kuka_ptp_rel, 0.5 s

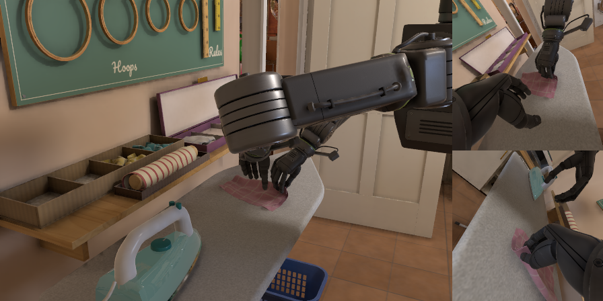R joints 60 50 -98 120 28 -38 19, 419 -75 919, 27 -4 -96, 36 93 6, 0, tips 13 36 103, 18 49 105, 3 48 105, -10 43 102, -23 45 92. L joints 81 57 -107 125 58 -29 31, 414 84 1002, -5 -20 -98, -62 78 -13, 44, tips 12 -11 104, 18 -67 105, 3 -68 105, -11 -68 103, -23 -69 92. Torso joints 833. Base. Camera 37 911 1366, 48 -82 -30, -87 -50 0

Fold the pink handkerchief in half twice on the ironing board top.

R: PTP_REL {A1 5.52, A2 3.74, A3 -2.20, A4 0.37, A5 12.87, A6 9.14, A7 -4.00}
L: PTP_REL {A1 -1.14, A2 4.25, A3 -2.09, A4 -3.43, A5 17.84, A6 8.84, A7 -6.37}
L: GRIP(49.3)
L: SET_index({index_x 0.0, index_y -1.3, index_z 0.0})
L: SET_middle({middle_x 0.0, middle_y -1.2, middle_z 0.0})
L: SET_ring({ring_x 0.0, ring_y -1.3, ring_z 0.0})
L: SET_little({little_x 0.0, little_y -1.3, little_z 0.0})
SET_torso({t1 3.2})
